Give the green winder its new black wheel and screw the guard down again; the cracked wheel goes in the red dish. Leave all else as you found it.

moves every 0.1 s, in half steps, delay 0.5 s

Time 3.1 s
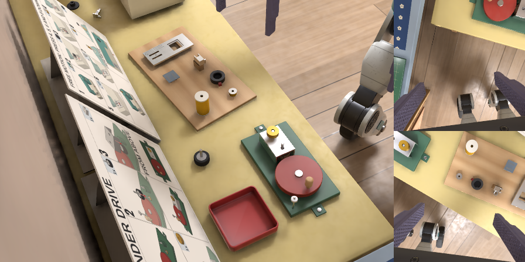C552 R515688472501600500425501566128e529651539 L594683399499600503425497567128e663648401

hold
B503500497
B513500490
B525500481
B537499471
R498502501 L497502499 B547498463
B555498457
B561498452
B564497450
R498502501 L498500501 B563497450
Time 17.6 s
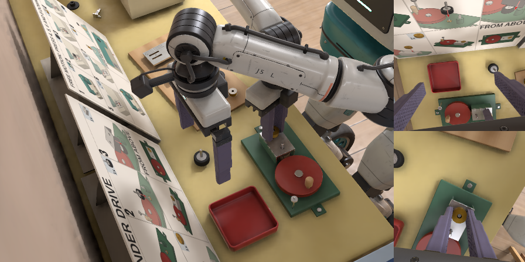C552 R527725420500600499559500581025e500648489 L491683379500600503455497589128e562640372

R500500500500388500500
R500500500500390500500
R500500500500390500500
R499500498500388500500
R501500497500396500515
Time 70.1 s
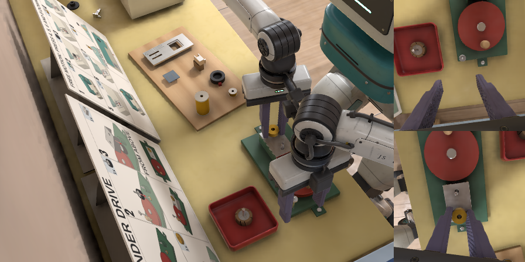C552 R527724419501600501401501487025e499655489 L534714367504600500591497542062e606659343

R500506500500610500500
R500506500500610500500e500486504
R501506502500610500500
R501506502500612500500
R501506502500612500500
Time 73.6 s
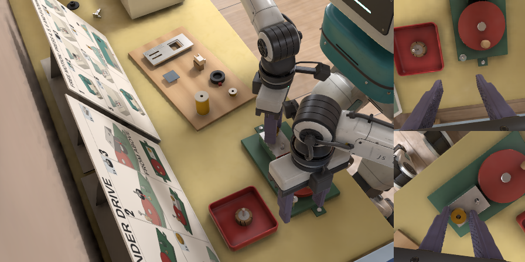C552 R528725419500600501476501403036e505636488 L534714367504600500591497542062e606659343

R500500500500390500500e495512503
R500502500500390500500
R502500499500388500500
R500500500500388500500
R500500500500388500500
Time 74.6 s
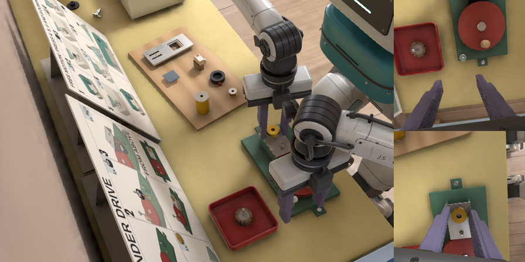C552 R528725420499600499593501538036e500647489 L534714367504600500591497542062e606659343

R500500500500390500500e498506501
R500502500501388502500
R500502500501388502500
R501500502500388500500
R500498500500396500500
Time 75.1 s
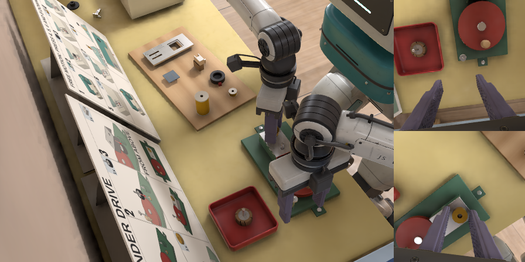C552 R527725420501600499514501599036e499652489 L534714367504600500591497542062e606659343

R500500500500436500500
R500502500500478500500
R500500500
R500500500500500500464
hold
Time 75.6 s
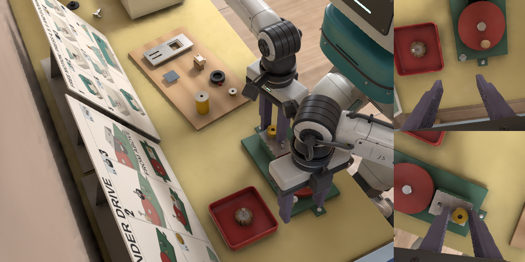C552 R527725419501600500422501563036e499654489 L534714367504600500591497542062e606659343

hold
hold
hold
hold
hold
hold
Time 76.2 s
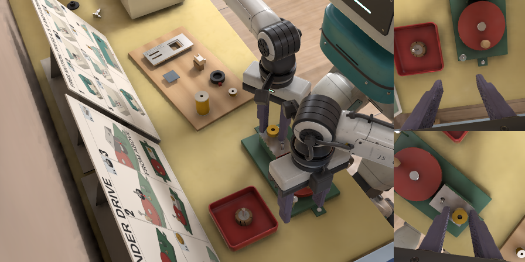C552 R527725419501600500416501555036e499654489 L534714367504600500591497542062e606659343

R502500499500546500500
R502500499500594500500
R502500499500610500500
R502500499500612500500e503486498
R502500499500612500500
R502500499500612500500
R502500499499612498500
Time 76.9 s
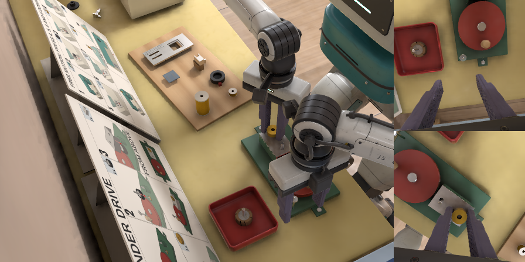C552 R527725419501600500425501566027e499654489 L534714367504600500591497542062e606659343

R502500499499612498500
R502500499500612500500e504482500
R501500497500612500500
R502500499500612500500
R502500499499612498500
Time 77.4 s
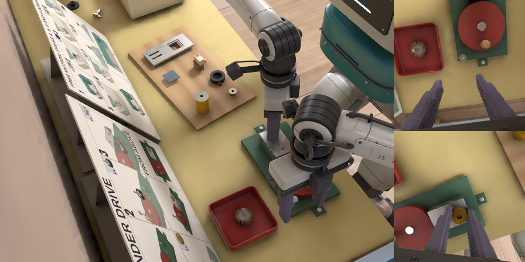C552 R527725420500600499529501596027e499651489 L534714367504600500591497542062e606659343

R502500499499612498500
R501500497500612500500
R501500497500610500500e510476496
R501500497498610501500
R499500498498612501500
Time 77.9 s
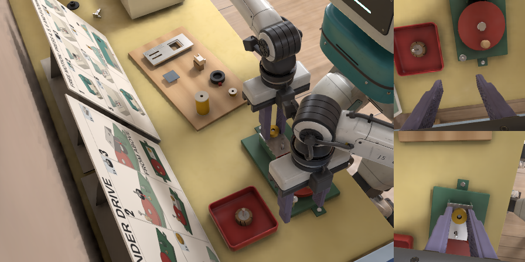C552 R528725420499600500594501533027e500647489 L534714367504600500591497542062e606659343

R499500498500612500500
R501500497500612500500
R501500497500612500500
R501500497500612500500
R499500498500612500500
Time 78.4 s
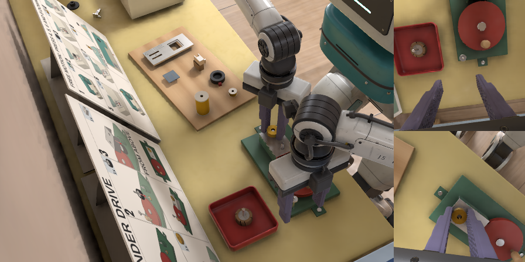C552 R528725420499600500576501435027e502642489 L534714367504600500591497542062e606659343

R500500500500610500500
R500500500501604502515
R500500500500566500509
hold
hold
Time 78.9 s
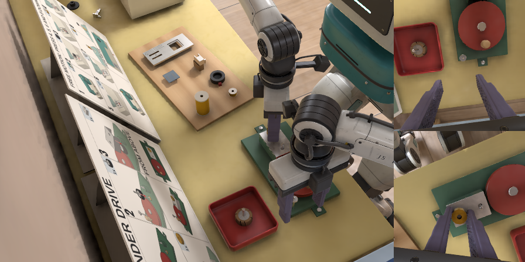C552 R528725419500600501471501404027e505636488 L534714367504600500591497542062e606659343

hold
hold
R500500500501492502500
R500500500501454502500
R500500500500412500500
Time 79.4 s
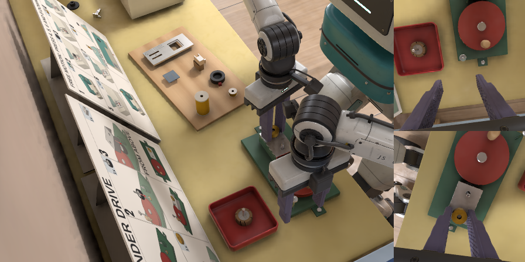C552 R528725419500600501422501438042e507633488 L534714367504600500591497542062e606659343

R497500499500392500500
R500500500500390500500
R500500500500390500500
R500500500500388500500
R500500500500388500500
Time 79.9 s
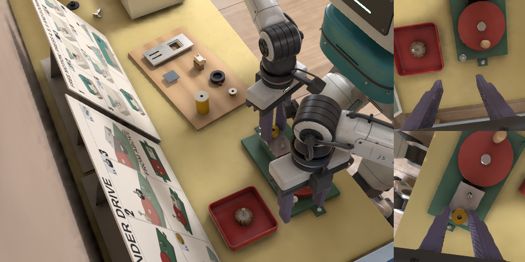C552 R528725419499600501439501421036e505635488 L534714367504600500591497542062e606659343

R500500500500390500500
R498500501500390500500
R500500500500388500500e496512500
R500502500500388500500
R501502497500388500500
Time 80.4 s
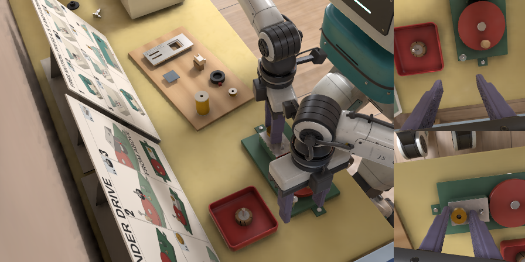C552 R529725419499600500538501407036e502641488 L534714367504600500591497542062e606659343

R500500500500388500500
R500500500500390500500
R500500500500390500500
R500500500500388500500
R499500498500388500500
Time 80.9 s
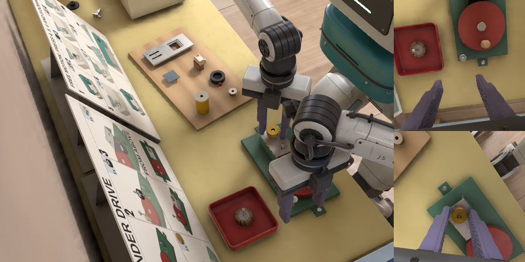C552 R528725420499600499599501486036e501646489 L534714367504600500591497542062e606659343

R498500501500390500500
R500500500500390500500
R500500500500388500500
R501502502500388500500
R501500502500388500500
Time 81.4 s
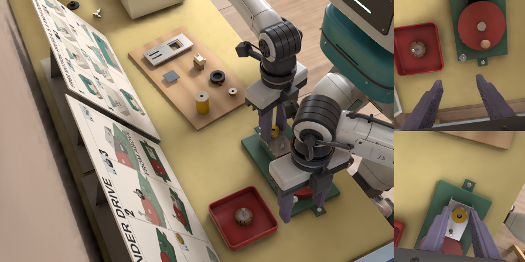C552 R528725420500600499569501572036e500650489 L534714367504600500591497542062e606659343

R500500500501388502500e500502500
R500500500501396502500
R500500500500436500500
R500500500500478500500
hold
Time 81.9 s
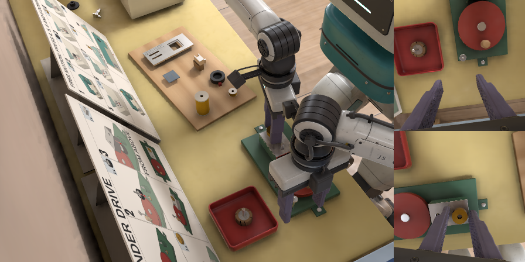C552 R527725420501600499463501593036e499654489 L534714367504600500591497542062e606659343

R500500500500500500464
R500500500
hold
hold
hold
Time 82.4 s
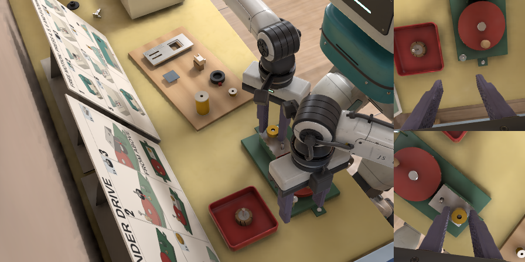C552 R527725419501600500416501555036e499654489 L534714367504600500591497542062e606659343

hold
R500500500500508500500
R500500500500546500500
R500500500500588500500
R502500499500608500500
R502500499500612500500
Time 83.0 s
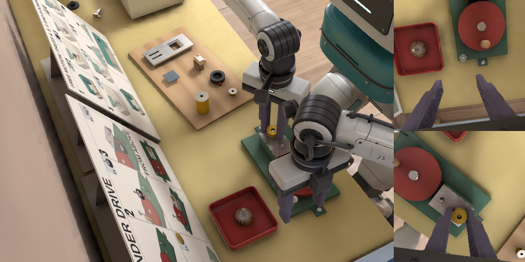C552 R527725419501600500416501555026e499654489 L534714367504600500591497542062e606659343

R502500499500612500500
R502500499500610500500
R502500499499610498500e503484501
R502500499499612498500
R502500499500612500500
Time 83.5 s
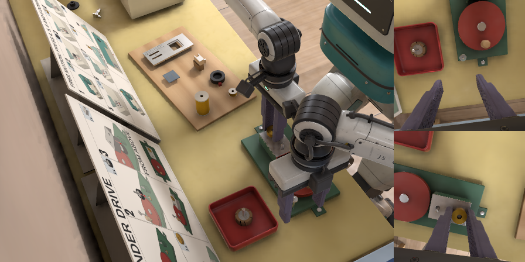C552 R527725420501600499467501595026e499653489 L534714367504600500591497542062e606659343

R502500499500612500500
R502500499499612498500
R502500499499610498500
R502500499500610500500
R502500499500612500500e508478497
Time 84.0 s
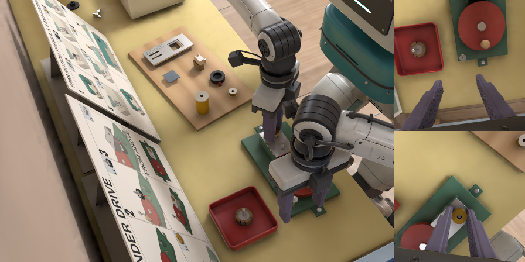C552 R527725420500600499565501576026e500649489 L534714367504600500591497542062e606659343

R502500499500612500500
R501500497500612500500
R502500499498612501500
R502500499498612501500
R502500499500610500500
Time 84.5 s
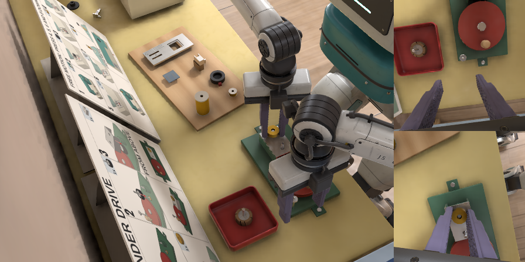C552 R528725420499600500600501492026e501647489 L534714367504600500591497542062e606659343

R500500500500610500500
R501500497500612500500
R501500497500612500500
R502500499500612500500
R502500499500604500515
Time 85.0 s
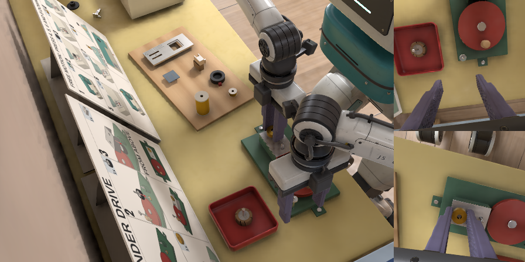C552 R528725419499600500542501409026e502641488 L534714367504600500591497542062e606659343

R502500499500564500510
R502500499500524500500
hold
hold
hold
